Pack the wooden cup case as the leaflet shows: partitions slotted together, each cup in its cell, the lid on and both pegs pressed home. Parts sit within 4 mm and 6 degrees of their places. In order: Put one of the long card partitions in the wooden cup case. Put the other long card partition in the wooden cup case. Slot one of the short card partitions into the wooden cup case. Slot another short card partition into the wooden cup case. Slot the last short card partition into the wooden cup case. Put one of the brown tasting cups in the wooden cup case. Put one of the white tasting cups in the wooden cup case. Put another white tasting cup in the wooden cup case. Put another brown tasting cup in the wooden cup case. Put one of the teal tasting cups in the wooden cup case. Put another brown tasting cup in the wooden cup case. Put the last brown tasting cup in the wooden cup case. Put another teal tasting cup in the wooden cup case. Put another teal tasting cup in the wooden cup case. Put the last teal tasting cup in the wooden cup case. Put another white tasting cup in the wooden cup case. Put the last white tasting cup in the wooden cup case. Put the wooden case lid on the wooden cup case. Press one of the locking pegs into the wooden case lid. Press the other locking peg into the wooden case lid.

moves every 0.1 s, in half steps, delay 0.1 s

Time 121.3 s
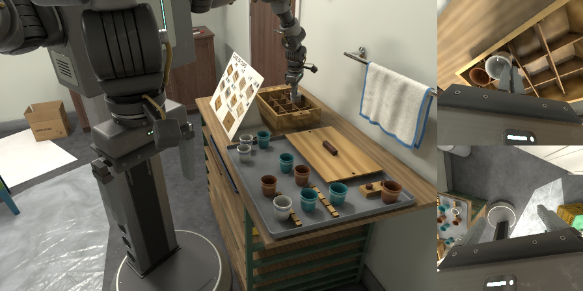C532 R470579333500600500431500427110e411502330 L576664604505599509450510414005e545540577

hold
hold
hold
L498500499
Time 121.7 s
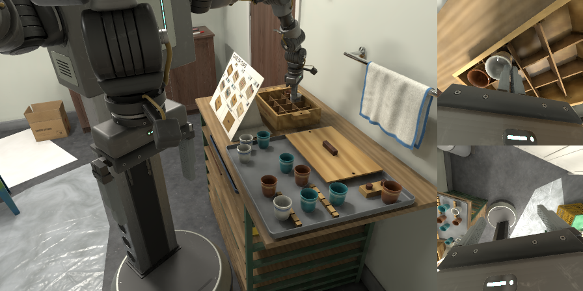C532 R470579333500600500431500428110e411502330 L576666604505599509450510414005e546542575

L499504498
L501506498
L500506500e498508501
L500506500
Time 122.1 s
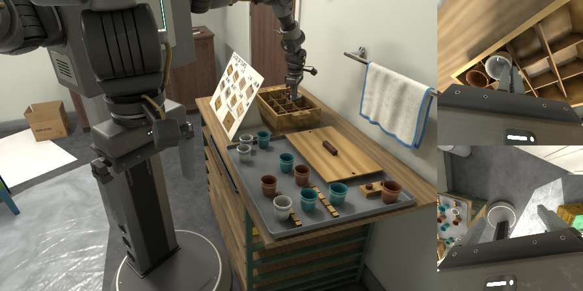C532 R470579333500600500431500428110e411502330 L576667604506599509450510414005e547543575

L498504499
L501502498
hold
hold
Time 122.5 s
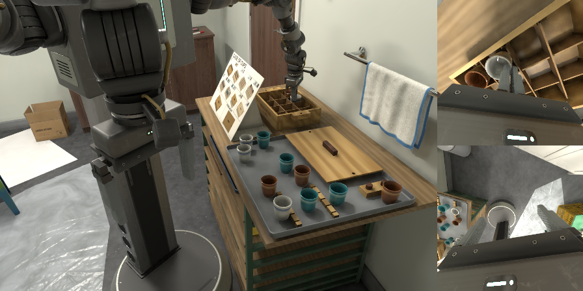C532 R470579333500600500431500428110e411502330 L576668604506599509450511414005e547544575

L498500499500500500514
L498500499500500500510
hold
hold
hold
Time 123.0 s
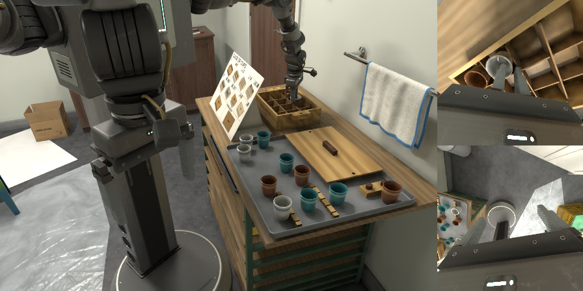C532 R470579333500600500431500428110e411502330 L576668604506599509450511414018e547544575

hold
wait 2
L500490500
L500480500
L500470500
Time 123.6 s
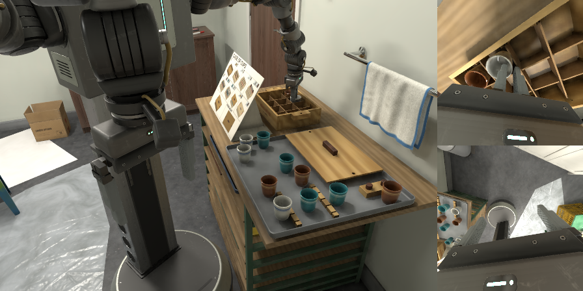C532 R470579333500600500431500428110e411502330 L576667604505599509450511414015e546543575

L499464498
L499456496e477462527
Re500496500 L499452489500498500500e476458524
L498460470498494499500e479464521
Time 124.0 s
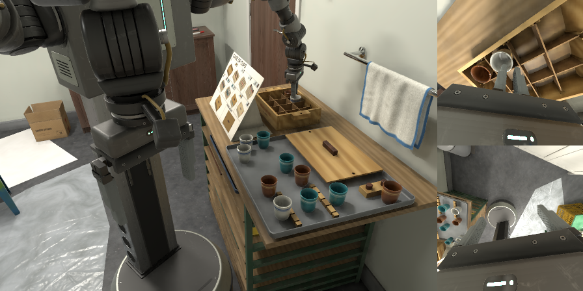C532 R470579333500600500431500428110e411502330 L576659603506599509450511414015e542536581

L496472449498490499500
L499484427498486499500
L495496417498484499500
L496500407496482499500
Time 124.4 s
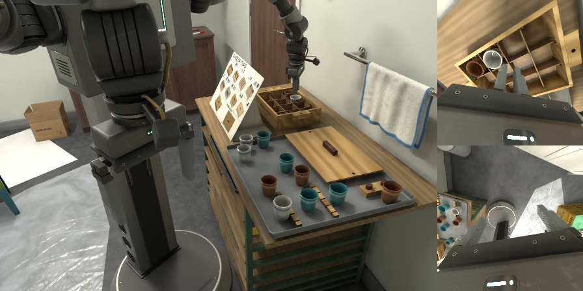C532 R470579333500600500431500428110e411502330 L575653591506599508457510410015e538530584

L497500403496482499504
L496498407496482499500
L494498407497482497500
L494498407499482498497
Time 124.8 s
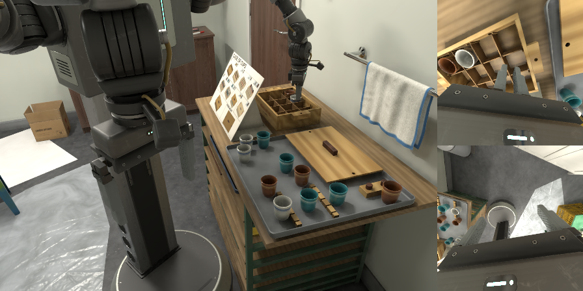C532 R470579333500600500431500428110e411502330 L574652573506600507469508405018e539531583

L494500407498480499500
L493500404496480499500
L489500403496480499500
L487500404496480499500
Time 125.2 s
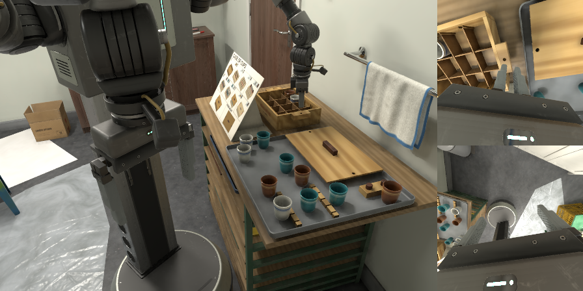C532 R470579333500600500431500428110e411502330 L573652552507600506483507402015e544534578

L484500406496480499500
L480502406496478499500
L475502403496476499500
L473502407496476499505
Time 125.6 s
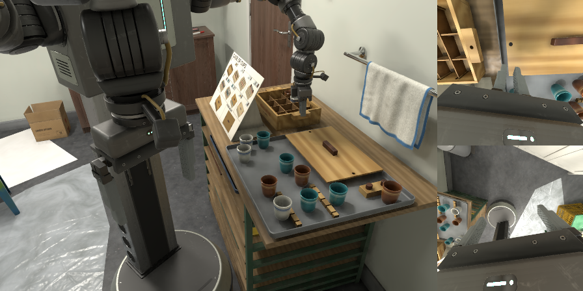C532 R470579333500600500431500428110e411502330 L569652529507600504501504400015e552541568

L471500408496476499503
L467502413496476499500
L465504414496474499500e533528437
L464504412496474501500
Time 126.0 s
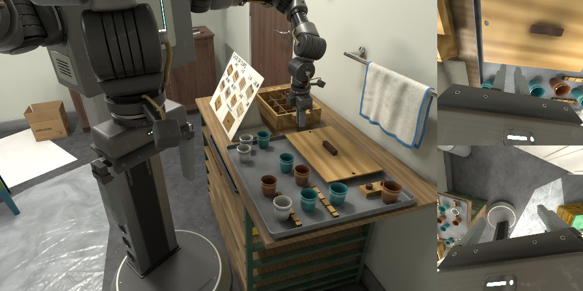C532 R470579333500600500431500428110e411502330 L563653512508600503517502401018e557546560

L465500408496474501500
L462502411496474499500
L462502411496474499500
L461502413496474501504
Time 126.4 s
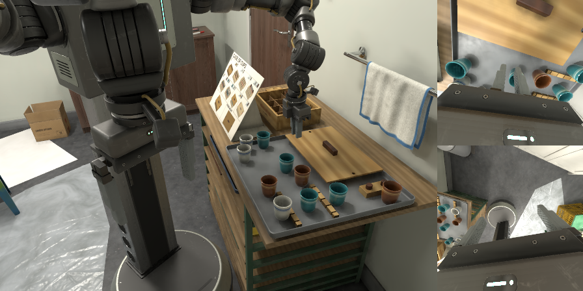C532 R470579333500600500431500427110e411502330 L556653493508600501536498407018e564553544

L463502414496476499500
L461500413496476499500e511522399
L462500416496476501500
L466500419496476501500
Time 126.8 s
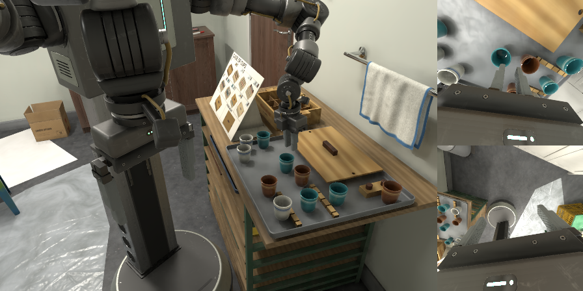C532 R470579333500600500431500428110e411502330 L547654474508600499553495415022e567559524

L466502423498476499500e498510408
L468502424498478499500e497500403
L469502428496480501503e495498413
L472500433496480501500e492492421
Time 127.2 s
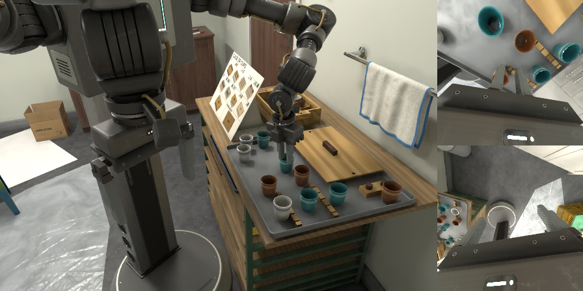C532 R470579333500600500431500428110e411501330 L540654456508600498567493426022e567561503

L475498436496480499500e487492423
L476500441498482499496e484500435
L475504445498484501500e482508442
L476504447498486501500e482508449
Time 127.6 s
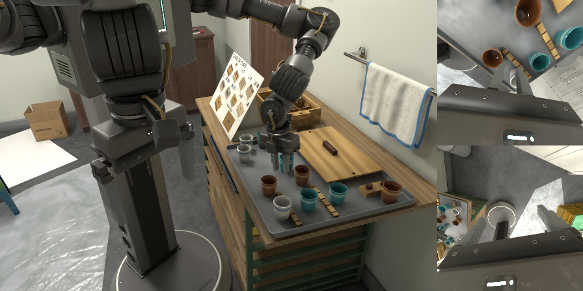C532 R470579333500600500431500428110e411502330 L534654441509600497578492438022e563561484

L477504450498486501500e482498447
L481504453496486499500e482490447
L487508459496488499500e483496458
L490518470498492499500
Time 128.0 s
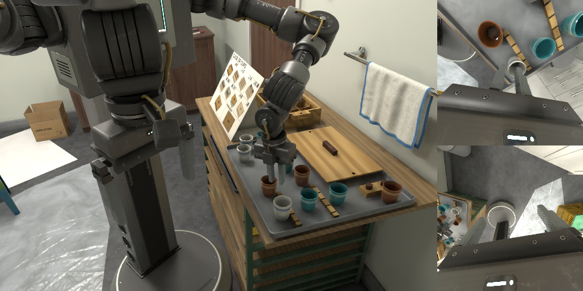C532 R470579333500600500431500427110e411502330 L529655430509600496584490446021e559560473

L495528482500494500500
L497532491
L501532498
L500530500
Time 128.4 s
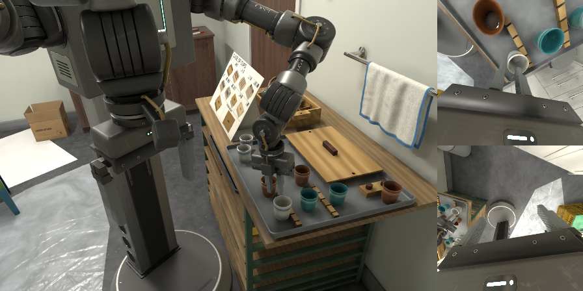C532 R470579333500600500431500428110e411502330 L528660426509600496586490450021e557564471

L498528499e493526510
L498522499
L499520502
L499516502
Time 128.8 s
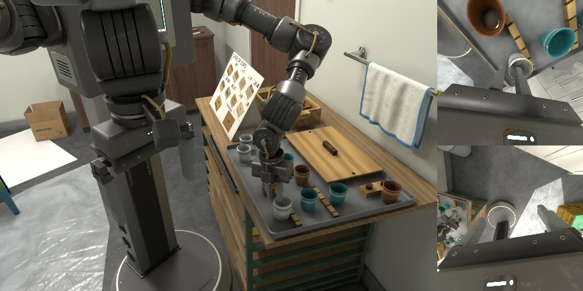C532 R470579333500600500431500428110e411502330 L528667426509600496586490450021e555569472

L500512500
L500506500
L500502500
hold
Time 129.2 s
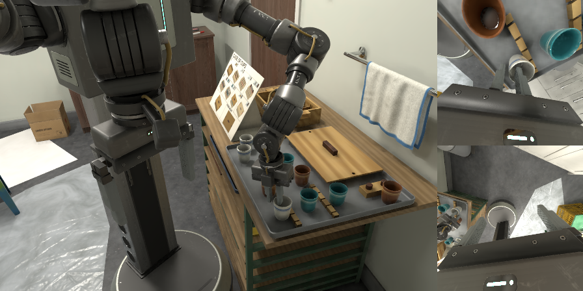C532 R470579333500600500431500428110e411502330 L528669427509600496586490450021e554571472

hold
L500498500500500500479
hold
L500500500
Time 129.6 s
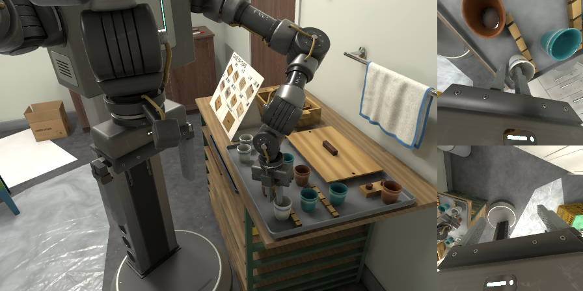C532 R470579333500600500431500428110e411502330 L528669426509600496586490450012e554571472

hold
hold
hold
L500492500
L500480500
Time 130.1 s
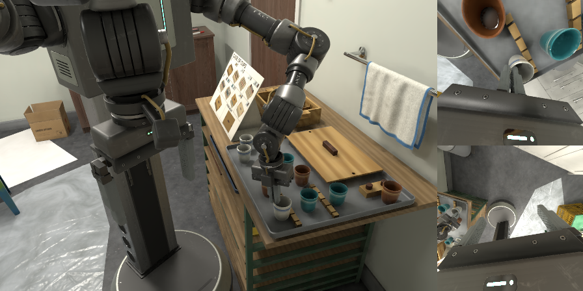C532 R470579333500600500431500428110e411502330 L528669427509600496586490450005e555570472

L500470500
L498462499
L498454499
L501446498
